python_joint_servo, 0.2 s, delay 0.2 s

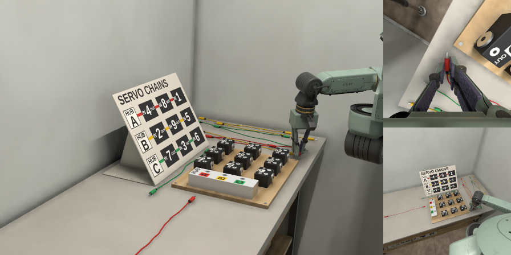R joints 108 109 -64 146 -67 90 -81, 456 -143 38, 7 -13 -99, 84 54 -2, 10. Torso joints 579. Base. Camera 175 1448 604, 38 -87 -30, -91 -41 3
arm.servo_j([1.889, 1.906, -1.125, 2.555, -1.165, 1.562, -1.411])
arm.gripper.move(0.010)
torso.move(0.579)
base.move(0.000, 0.000, 0.000)

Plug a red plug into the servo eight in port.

arm.servo_j([1.871, 1.916, -1.120, 2.559, -1.173, 1.583, -1.235])
arm.gripper.move(0.008)
